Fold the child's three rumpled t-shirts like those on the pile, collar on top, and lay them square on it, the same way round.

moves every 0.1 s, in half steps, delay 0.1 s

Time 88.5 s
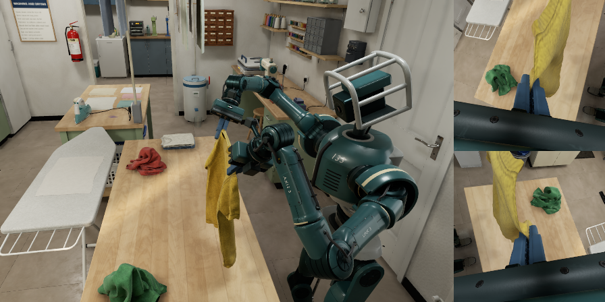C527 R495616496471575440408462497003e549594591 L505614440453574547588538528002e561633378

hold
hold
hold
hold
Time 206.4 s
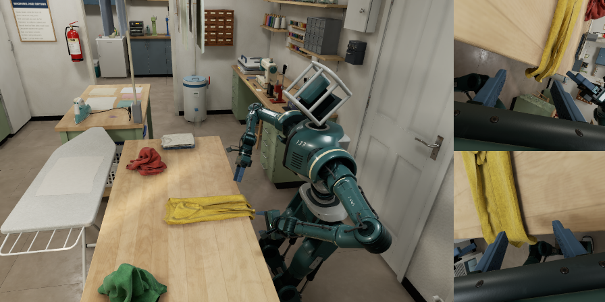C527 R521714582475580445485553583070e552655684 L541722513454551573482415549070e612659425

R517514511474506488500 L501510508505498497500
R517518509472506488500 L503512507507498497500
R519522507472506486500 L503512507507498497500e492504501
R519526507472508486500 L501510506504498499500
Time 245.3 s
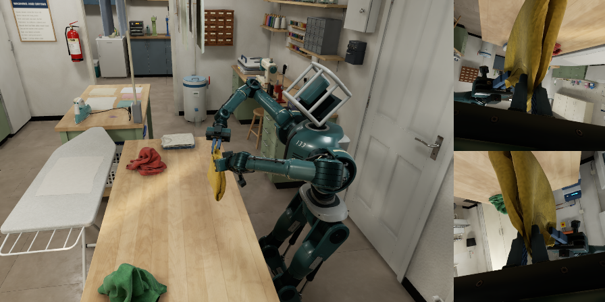C527 R491659553487548413599500485008e538615663 L496658529459547578411499454008e576615441

hold
L498502498500498500500
hold
R500500502
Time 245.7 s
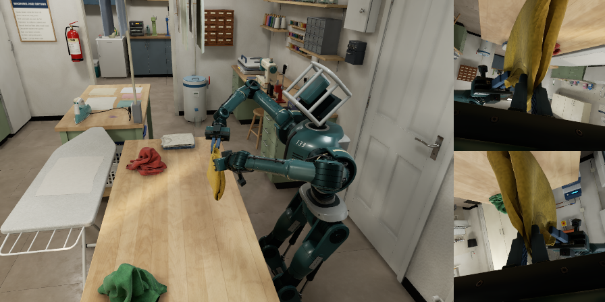C527 R490658553488547413599499485008e537617664 L495657529458547578412500453008e575615441

hold
hold
hold
hold
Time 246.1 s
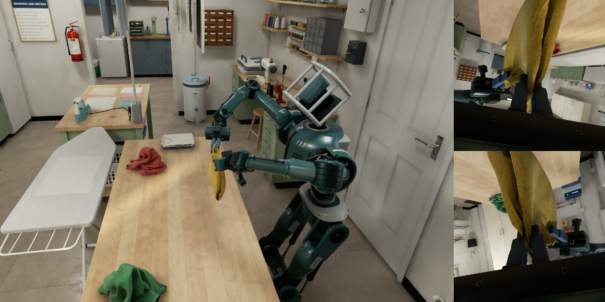C527 R490658553488547413599499485008e537617664 L495657529458547578412500452008e575615441

hold
hold
hold
hold
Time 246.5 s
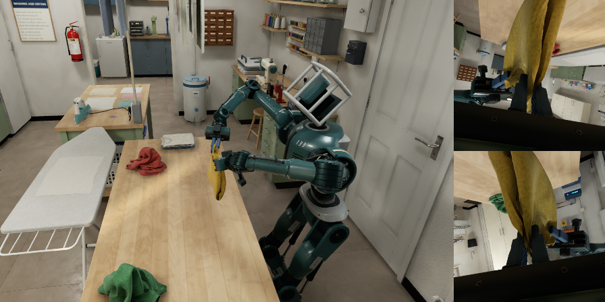C527 R490658553488547413599499485008e537617664 L495657529458547578412500452008e575615441

hold
hold
B500499500
B500497500
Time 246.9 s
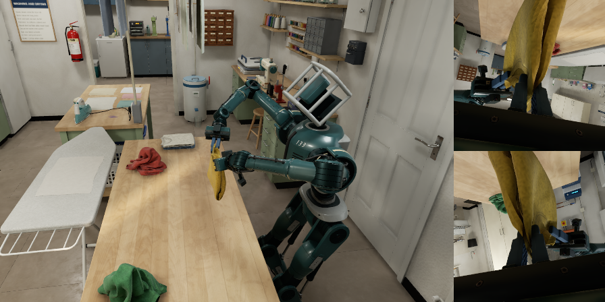C527 R490658553488547413599499485008e537617664 L495657529458547578412500452008e575615441

B500495500
B500493500
B501491500
B501489500
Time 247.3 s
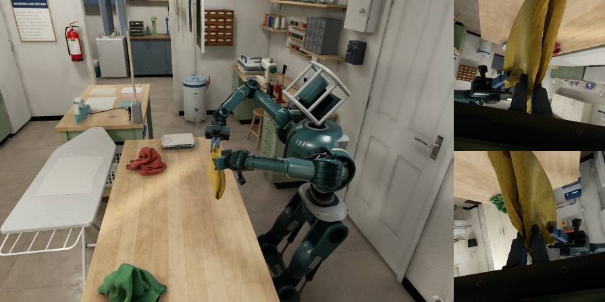C527 R490658556488547413599499485008e537617666 L495657531458547578412500452008e575615442

B501487500
B500485499
B501483499
B501481500
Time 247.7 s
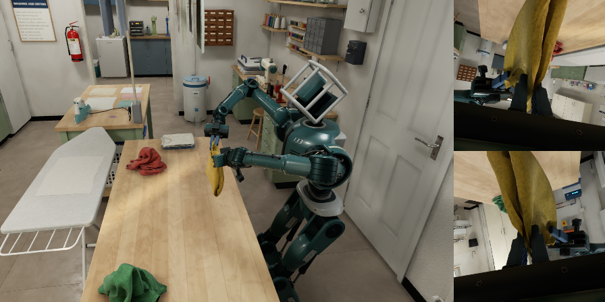C527 R489658561487547413599499485008e536617671 L494657537458547578412500453008e574615448

L498502500500500500500 B501480500
B501478500
B501476499
B501474499
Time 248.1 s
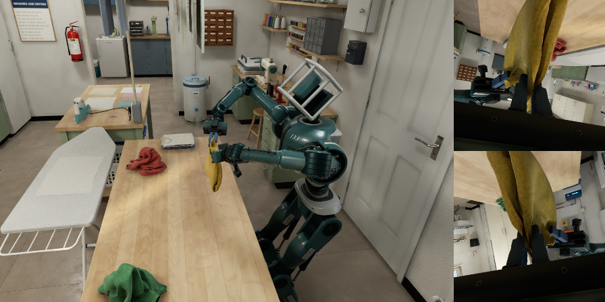C527 R487658570487547413599499485008e534617680 L492657546458547578412501453008e572615456

B501473499
B502471500
B502470500
B502468500
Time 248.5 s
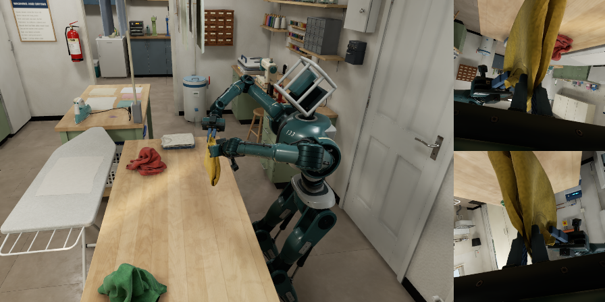C527 R484658582487547413599499485008e532617691 L489657558459547578412501453008e569615468

B501467499
B501466499
B502465499
B502463500
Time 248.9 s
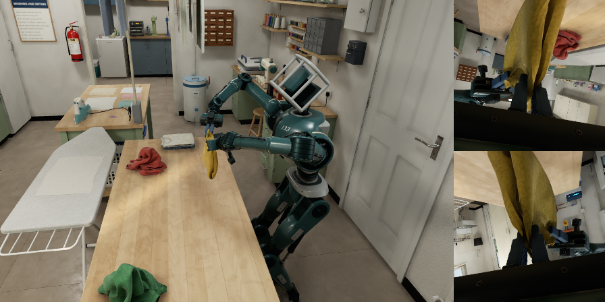C527 R481658597487547413599499485008e529617705 L486657572459547578412501453008e566615481

B502462500
B502461499
B502461499
B502460499
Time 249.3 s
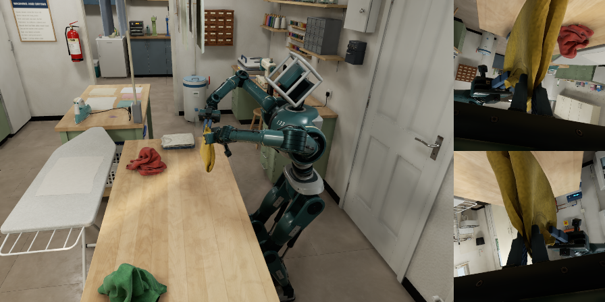C527 R477658615487547413599499484008e525617725 L482657590459547578412501453008e561615501

B502460499
B502459499
B502459500
B502459500
